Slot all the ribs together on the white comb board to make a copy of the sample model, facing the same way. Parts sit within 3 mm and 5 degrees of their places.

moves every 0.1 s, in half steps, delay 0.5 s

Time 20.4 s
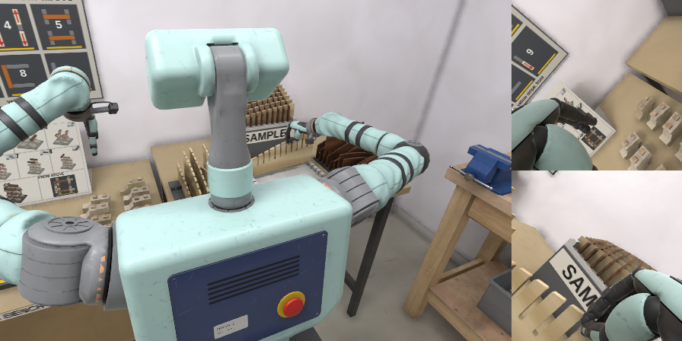C531 R534627520472591530440458569000t512537603i518541603m502547606e600592430 L396595442500600500540500409080t513510603i518411604m503411605e366578362

Rt499510496i501495497m503489494
Rt501509496i501499499m502490494
Rt501509497i501501501
Rt500508497i501503502m501490495
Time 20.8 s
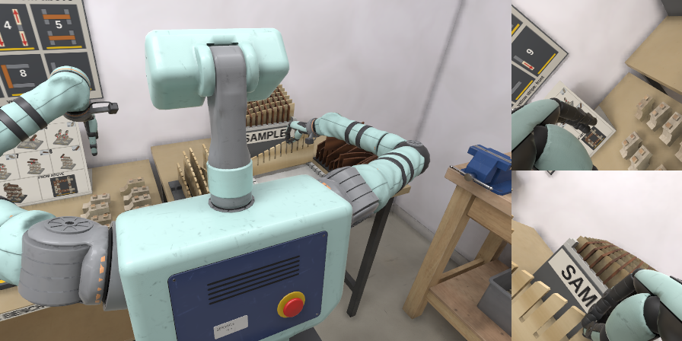C531 R534627520471591530441458569000t510537603i516540603m501547606e600592430 L396595442500600500540500409080t513510603i518411604m503411605e366578362

hold
Rt500506498i500502501
Rm501490495
hold
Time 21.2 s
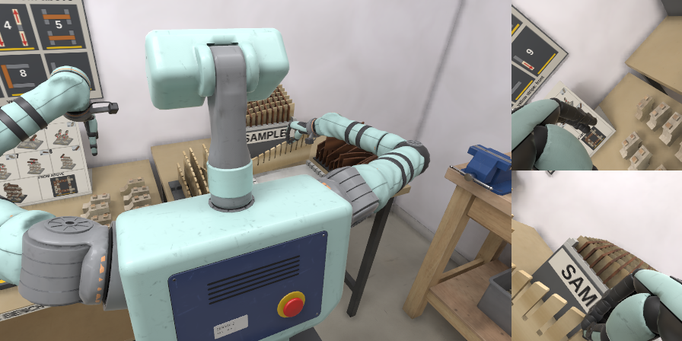C531 R534627520472591530441458569000t510536603i517537601m503548606e600592430 L396595442500600500540500409080t513510603i518411604m503411605e366578362

Rm501492496
hold
hold
hold
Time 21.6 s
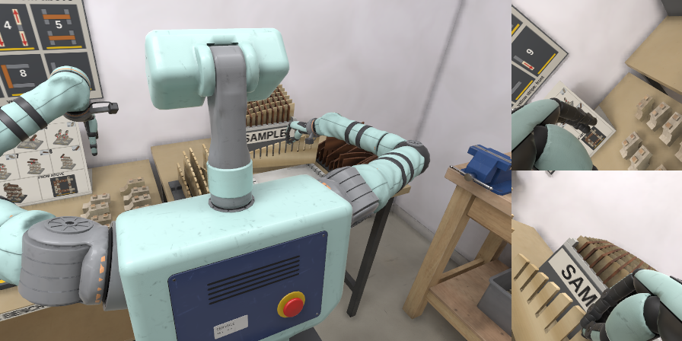C531 R534627520472591530441459569000t511536604i518540603m503547606e600592430 L396595442500600500540500409080t513510603i518411604m503411605e366578362

hold
hold
hold
Rt500506498
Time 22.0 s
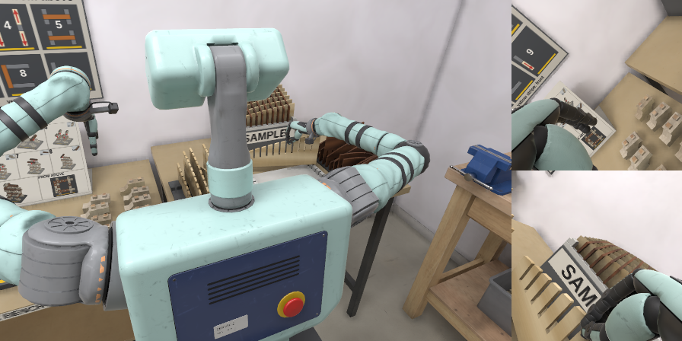C531 R534627520472591530441458569000t511536604i517539603m504547606e600591430 L396595442500600500540500409080t513510603i518411604m503411605e366578362

hold
hold
hold
hold
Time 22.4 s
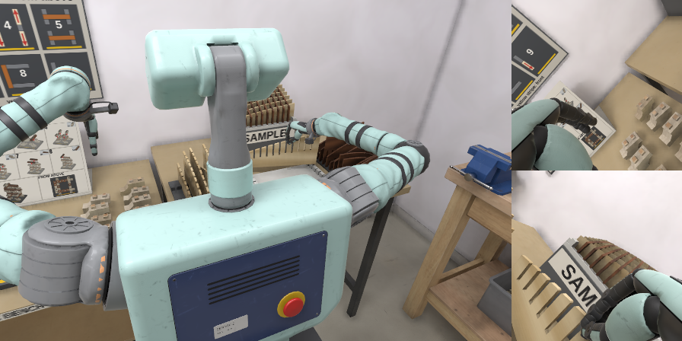C531 R534627520472591530441458569000t511536604i517539603m504547606e600591430 L396595442500600500540500409080t513510603i518411604m503411605e366578362

hold
hold
hold
Rt501506498
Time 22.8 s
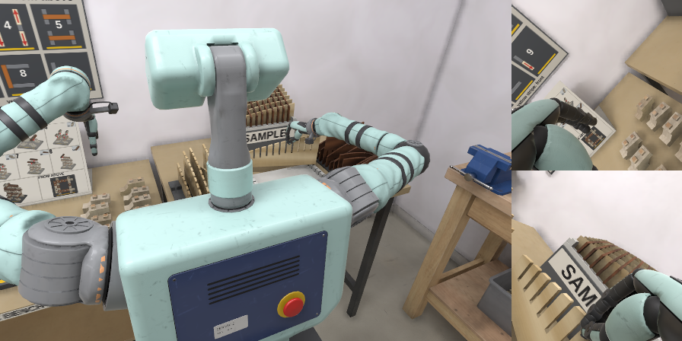C531 R534627520472591530441458569000t511535604i517539603m504547606e600591430 L396595442500600500540500409080t513510603i518411604m503411605e366578362

R501494497500498500500m500492496
R501492497499496498500
R501492497497494499500t501506498
R501490497498494501500m501491495
R500492496497492499500
R498492497497490499500
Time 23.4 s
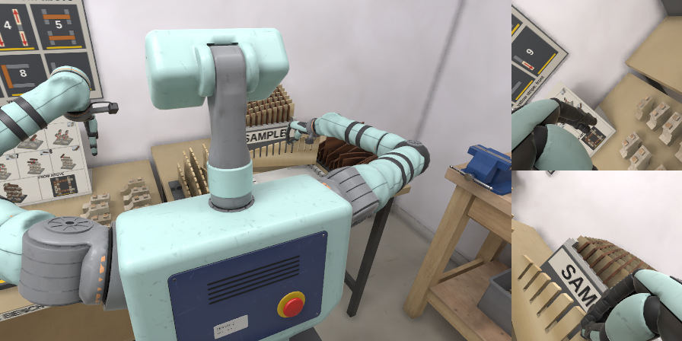C531 R534627520472591530441458569000t511535604i517539603m504547606e600592430 L396595442500600500540500409080t513510603i518411604m503411605e366578362

R497494499496490500500m500493496
R500496500496490500500
R501496497497488499500
R501496497497488499500
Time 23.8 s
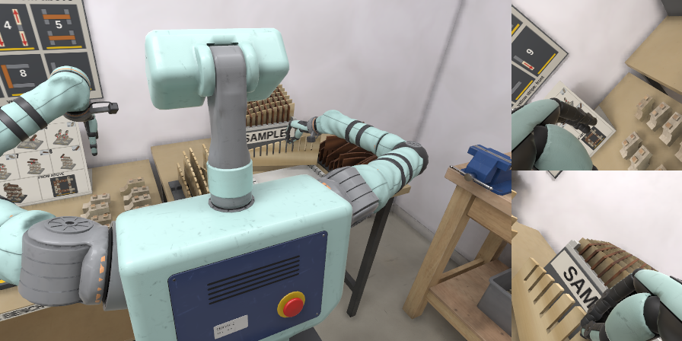C531 R534626520471591528438460567000t512535604i517539603m503546605e599593430 L396595442500600500540500409080t513510603i518411604m503411605e366578362

R499496498496490500500
R501496497496490500500
R500498496497490499500
R500498496497492499500
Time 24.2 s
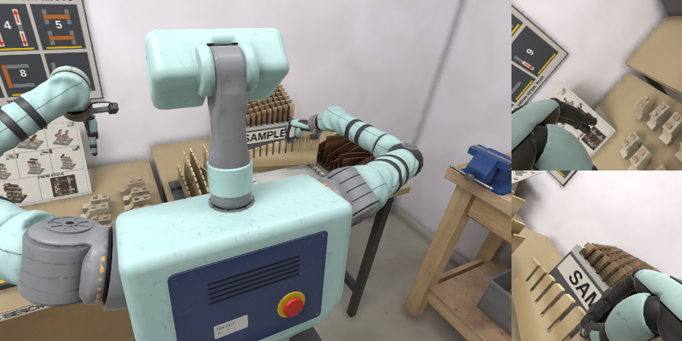C531 R534626521469592522433462563000t512535604i517539603m503546605e597595432 L396595442500600500540500409080t513510603i518411604m503411605e366578362

R501496497497492499500
R499494498497492499500
hold
R501496497500498500500
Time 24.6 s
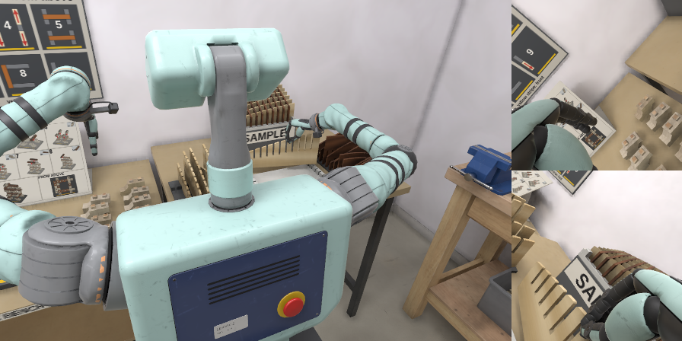C531 R534626520467593517427464558000t512535604i517540603m503546605e595597434 L396595442500600500540500409080t513510603i518411604m503411605e366578362

R501496497500498500500
hold
hold
hold
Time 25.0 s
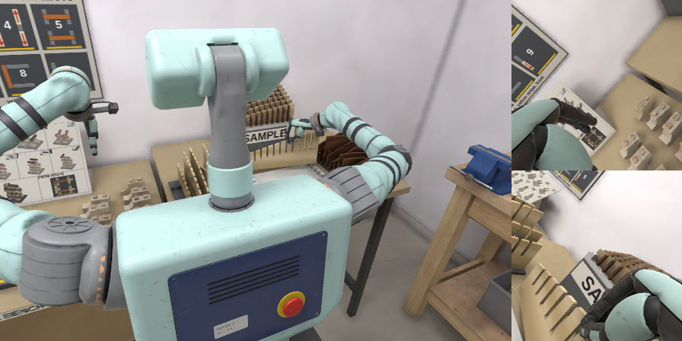C531 R534626520466593512424465554000t512535604i517540603m503546605e592598436 L396595442500600500540500409080t513510603i518411604m503411605e366578362

R500492496
R500490496
R498488497
R499486498
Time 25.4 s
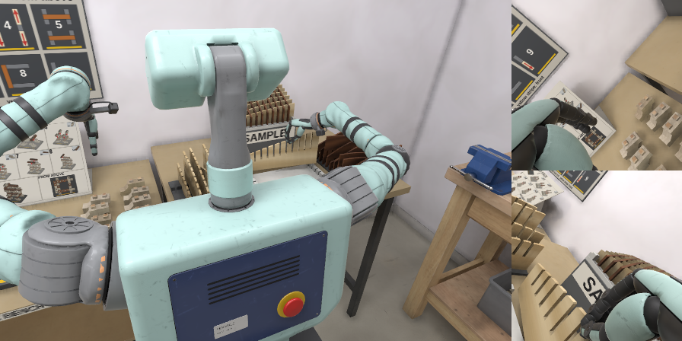C531 R535626520466593511423466553000t512535604i517540603m503546605e592598436 L396595442500600500540500409080t513510603i518411604m503411605e366578362

R501486497
R501488497
R498488497
R498488497
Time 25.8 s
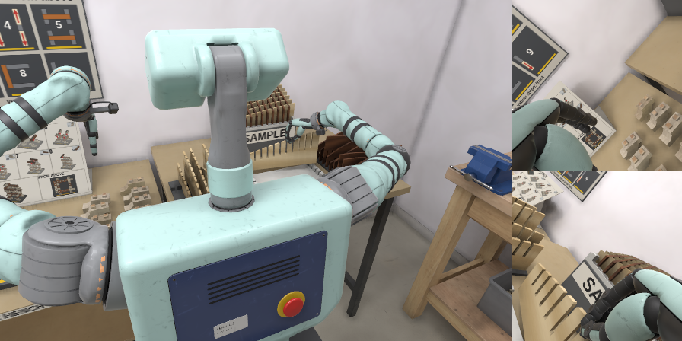C531 R535625520466593511423466554000t512535604i517540603m503546605e592598436 L396595442500600500540500409080t513510603i518411604m503411605e366578362

hold
hold
hold
hold
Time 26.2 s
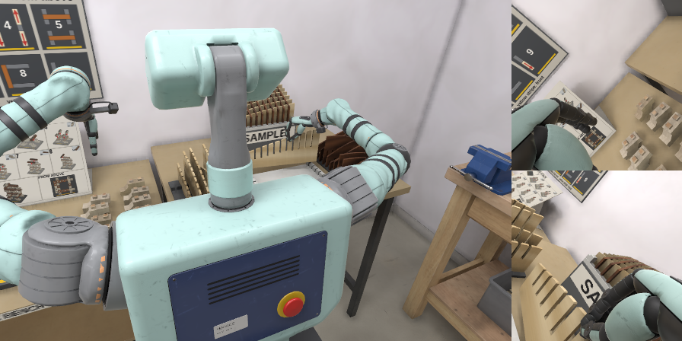C531 R535624521466593511423466553000t512535604i517540603m503546605e592597436 L396595442500600500540500409080t513510603i518411604m503411605e366578362

hold
hold
hold
hold
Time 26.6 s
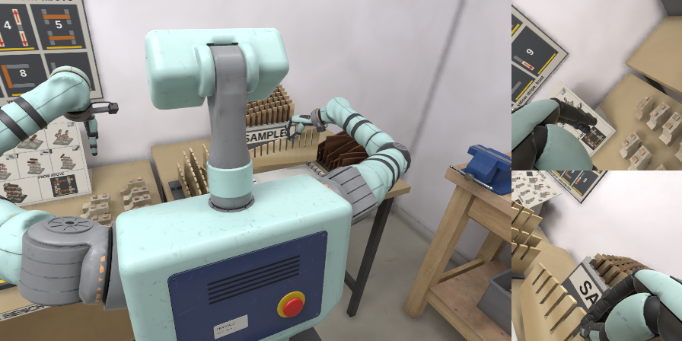C531 R534623521466593511423466554000t512535604i517540603m503546605e592597436 L396595442500600500540500409080t513510603i518411604m503411605e366578362

hold
hold
hold
hold
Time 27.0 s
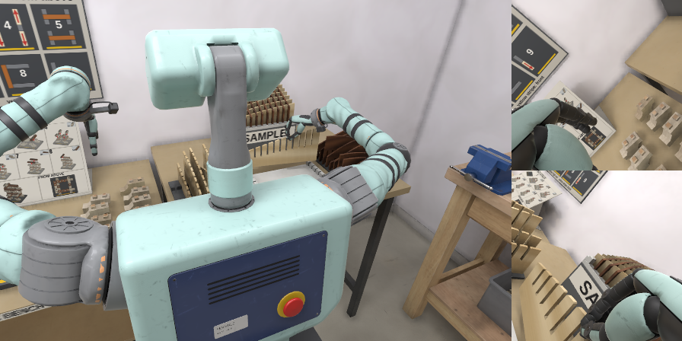C531 R534623521466593511423466554000t512535604i517540603m503546605e592597436 L396595442500600500540500409080t513510603i518411604m503411605e366578362

hold
R500496496500498500500
hold
R499496498500498500500
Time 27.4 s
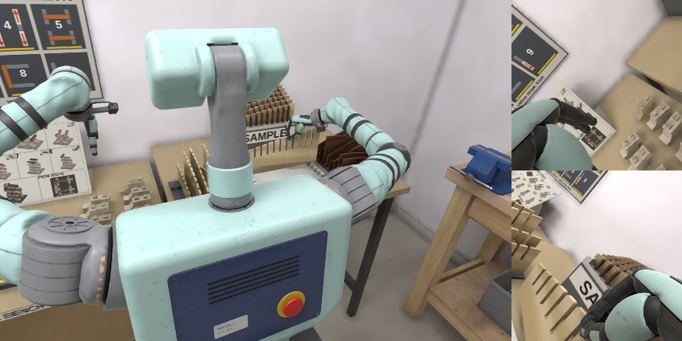C531 R534623521466593511423466554000t512535604i517540603m503546605e592597436 L396595442500600500540500409080t513510603i518411604m503411605e366578362

R499498498500496500500
R501498497498494501500
R500496496498494501500
R500496496498494501500
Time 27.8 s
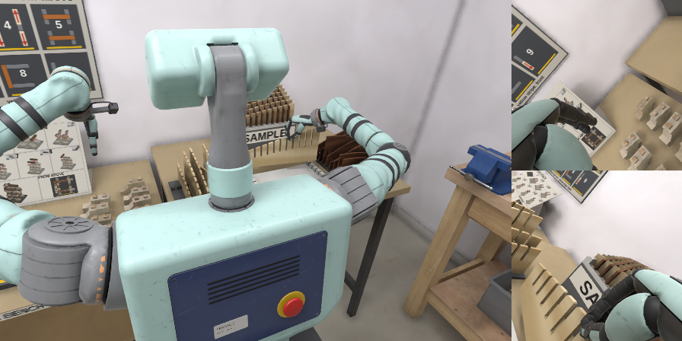C531 R534623520466593511423466553000t512535604i517540603m503546605e592597436 L396595442500600500540500409080t513510603i518411604m503411605e366578362

R500498496499494503500
R501498497501492502500
R499496498500492500500
R499498498498492501500
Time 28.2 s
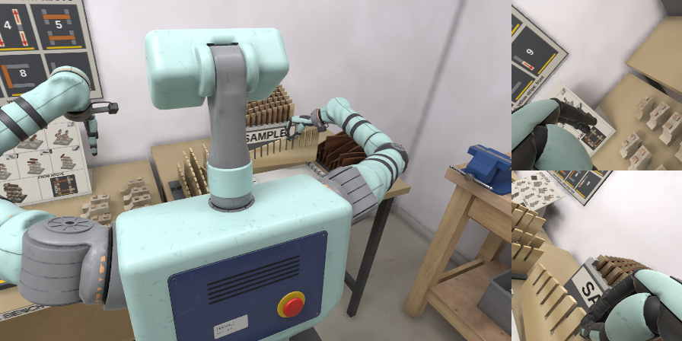C531 R534623520466593509421466551000t512535604i517540603m503546605e591597437 L396595442500600500540500409080t513510603i518411604m503411605e366578362

R501498497498492501500
R501496497498492501500
R498498497498492501500
R498498497500494500500
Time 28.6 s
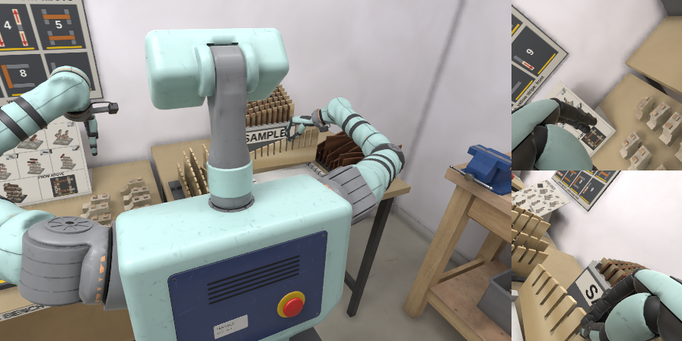C531 R535623520464593507419465547000t512535604i517540603m503546605e589598439 L396595442500600500540500409080t513510603i518411604m503411605e366578362

R501496497500496500500
R501496497498496501500
R498496497498496501500
R498496497
